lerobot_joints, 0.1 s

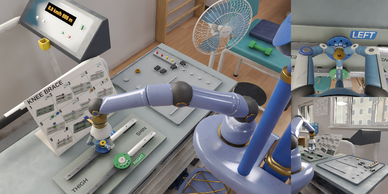R joints -56 57 -22 58 20 68 155, 488 437 54, 0 1 -100, -49 -87 -1, 25, tips 0 -21 132, 18 10 132, -18 10 132. Torso joints 538. Base. Camera -133 888 1138, 44 -53 -72, -76 -65 1
{"j1.pos": -55.7, "j2.pos": 57.0, "j3.pos": -21.7, "j4.pos": 57.9, "j5.pos": 19.9, "j6.pos": 67.9, "j7.pos": 155.2, "grip.pos": 18, "thumb_x.pos": 0.0, "thumb_y.pos": -21.3, "thumb_z.pos": 131.5, "index_x.pos": 17.5, "index_y.pos": 9.6, "index_z.pos": 132.0, "middle_x.pos": -17.7, "middle_y.pos": 10.0, "middle_z.pos": 132.2, "t1.pos": 538.2, "forward.pos": 0.0, "left.pos": 0.0, "turn_left.pos": 0.0}

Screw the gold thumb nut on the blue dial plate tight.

{"j1.pos": -55.7, "j2.pos": 57.0, "j3.pos": -21.7, "j4.pos": 57.8, "j5.pos": 19.8, "j6.pos": 68.0, "j7.pos": 155.1, "grip.pos": 19, "thumb_x.pos": 0.0, "thumb_y.pos": -23.2, "thumb_z.pos": 131.9, "index_x.pos": 18.9, "index_y.pos": 10.2, "index_z.pos": 132.4, "middle_x.pos": -18.9, "middle_y.pos": 10.7, "middle_z.pos": 132.4, "t1.pos": 538.3, "forward.pos": -0.1, "left.pos": 0.0, "turn_left.pos": 0.0}
